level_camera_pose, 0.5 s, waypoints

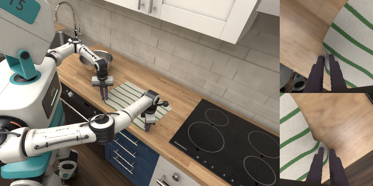R 126 782 611, 5 100 7, 11 6 -99, 14. L -154 782 842, 6 100 0, 99 -6 11, 13. Camera 795, 7 64 76, 99 -11 0
R532695403505600507511506401014 L462696460506600500599494511013

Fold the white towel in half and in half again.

R532696404505600507511506401007 L463696460506600500599494511006
